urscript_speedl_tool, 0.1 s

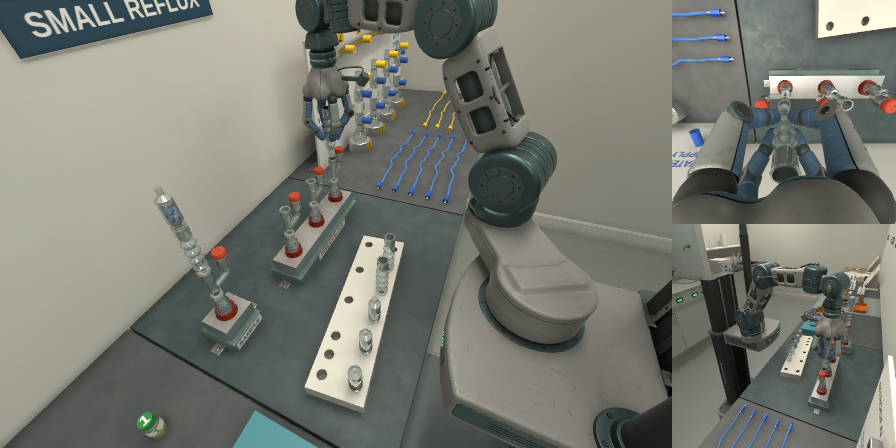R -41 333 742, 0 100 0, -95 0 -32, 21, tips 0 -19 156, 20 0 157, 0 21 157, -20 0 156. Base. Camera 604, -5 66 75, 100 7 0

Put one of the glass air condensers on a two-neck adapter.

speedl(in_tool([0.003, -0.001, 0.025, 0.00, 0.00, 0.00]), a=5)
rq_move(245)
set_thumb([0.000, 0.000, 0.000])
set_index([0.000, 0.000, 0.000])
set_middle([0.000, 0.000, 0.000])
set_ring([0.000, 0.000, 0.000])
set_base([0.000, 0.000, 0.00])
